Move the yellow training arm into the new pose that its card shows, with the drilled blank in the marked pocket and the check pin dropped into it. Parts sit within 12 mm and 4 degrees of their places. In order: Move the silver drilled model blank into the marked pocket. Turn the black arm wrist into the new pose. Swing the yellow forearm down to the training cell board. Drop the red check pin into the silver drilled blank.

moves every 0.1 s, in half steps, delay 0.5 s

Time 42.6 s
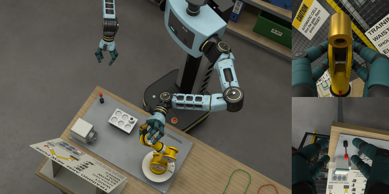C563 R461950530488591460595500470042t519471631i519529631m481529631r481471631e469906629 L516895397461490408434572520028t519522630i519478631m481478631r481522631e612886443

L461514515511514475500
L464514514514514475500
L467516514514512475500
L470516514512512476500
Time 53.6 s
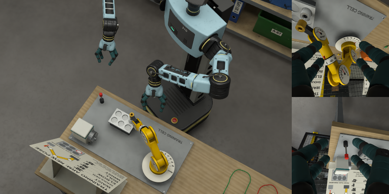C563 R461950530488591460595499470042t519471631i519529631m481529631r481471631e469906629 L526932454497588453598494482064t519540631i519460631m481460631r481540631e597868449

L551500486508536496500
L550500485508536496500
L550500482508534496500
L550498482507534498500
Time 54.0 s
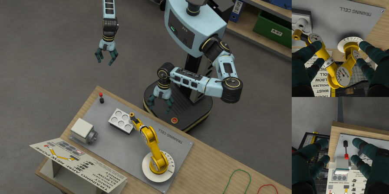C563 R461950530488591460595499470042t519471631i519529631m481529631r481471631e469906629 L534932452490590458592493463064t519540631i519460631m481460631r481540631e611873447

L549498479505536497500
L551500477505536497500
L550498472505536497500
L550498472507534498500
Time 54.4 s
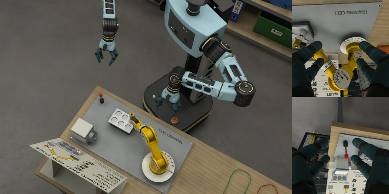C563 R461950530488591460595500470042t519471631i519529631m481529631r481471631e469906629 L541932450483592465584494446064t519540631i519460631m481460631r481540631e622879447

L550498469507536498500
L548500468507536495500
L547500466505534497500e530546526
L539500470505530497500e523536519
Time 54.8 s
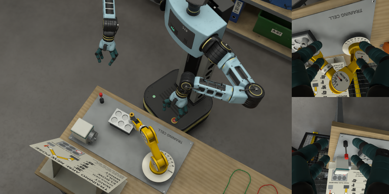C563 R461950530488591460595500470042t519471631i519529631m481529631r481471631e469906629 L550932446477594474569496427064t519540631i519460631m481460631r481540631e638893451

L531500476504524498500e514526514
L519500487e505514507
L510500495
hold
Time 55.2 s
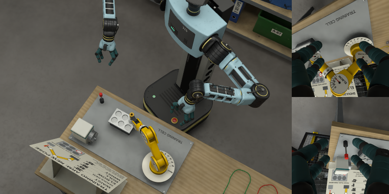C563 R461950530488591460595500470042t519471631i519529631m481529631r481471631e469906629 L558932440474595483552499415064t519540631i519460631m481460631r481540631e646902456

hold
hold
hold
hold
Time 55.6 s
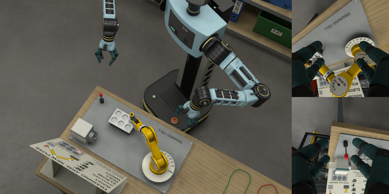C563 R461950530488591460595500470042t519471631i519529631m481529631r481471631e469907629 L562932437473595487543500410064t519540631i519460631m481460631r481540631e648906458

L500498503
L499498504
hold
L500498503
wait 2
R499502492t500502500i500496499m500496499r500504499
R498504480499500502500t500510498i500483496m500483496r500517496
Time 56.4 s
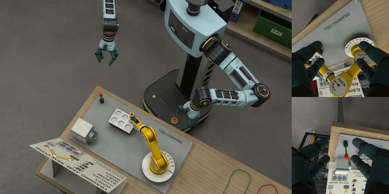C563 R461950530488591460595500470042t519471631i519529631m481529631r481471631e469907629 L562932437473596487543500410064t519540631i519460631m481460631r481540631e647905458

R496508465t500503500i500494499m500494499r500506499
R495510451497500500500t500513497i500481494m500481494r500519494
R493512444497500500500t500498502i500506502m500506502r500494502
R494512440t500497501i500507502m500507502r500493502
R492512438496500502500
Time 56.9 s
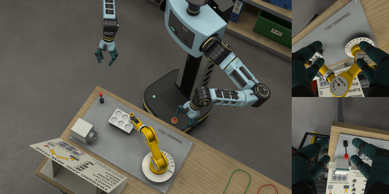C563 R461950529487591460595500470035t519474630i519525630m481525630r481475630e469907627 L562932437473596487543500410064t519540631i519460631m481460631r481540631e647905458

R492512438
R491512440
R491512440496500502500
R492512441
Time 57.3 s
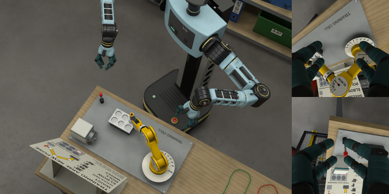C563 R460952519488590459595499470026t519478631i519520630m481520630r481480630e467909619 L562932437473596487543500410064t519540631i519460631m481460631r481540631e647905458

R494514440e501506440
R494514440497500503500e502502442
R492512438
R491512440496502502500
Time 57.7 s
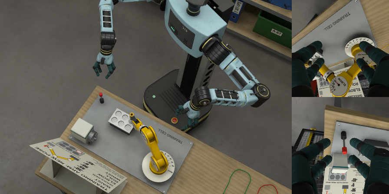C563 R458955509487590458595499470033t519475631i519525631m481525631r481475631e466911609 L562932437473596487543500410064t519540631i519460631m481460631r481540631e647905458

R491512443
R493510452496500502500
R494508464
R497504479
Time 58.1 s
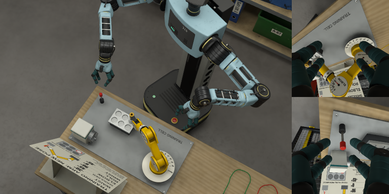C563 R457957498487589457595500470033t519475631i519525631m481525631r481475631e466912599 L562932437473596487543500410064t519540631i519460631m481460631r481540631e648905458

hold
hold
hold
hold
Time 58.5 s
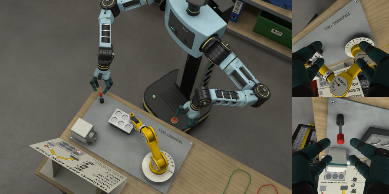C563 R456959489487589456595500470033t519475631i519525631m481525631r481475631e467913591 L562932437473596487543500410064t519540631i519460631m481460631r481540631e648905458

R500502500
R498506499
R498512496
R498516493
R498520493
R496522492
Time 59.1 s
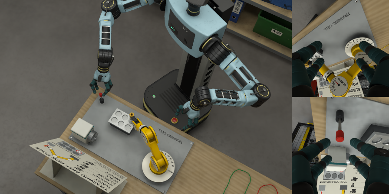C563 R455959488486588455595500470033t519475631i519525631m481525631r481475631e468913589 L562932437473596487543500410064t519540631i519460631m481460631r481540631e648905458

R498522490
R498520490
R498518493
R498514496
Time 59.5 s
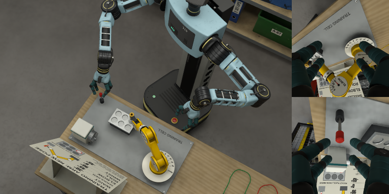C563 R455962486486588455595500470033t519475631i519525631m481525631r481475631e468914588 L562932437473596487543500410064t519540631i519460631m481460631r481540631e648905458

hold
hold
hold
hold
